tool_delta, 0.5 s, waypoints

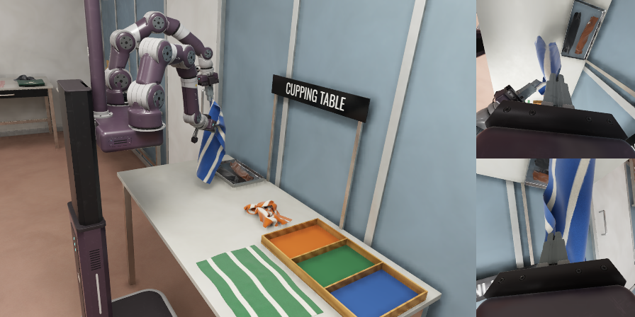R -93 515 1714, 38 48 79, -91 4 41, 2. L -120 381 1814, 14 99 8, 82 -16 54, 3. Base. Camera 885, 2 36 93, 100 -6 0

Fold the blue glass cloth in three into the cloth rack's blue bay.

R475510486497522497502 L521519507496501519501 B500499500
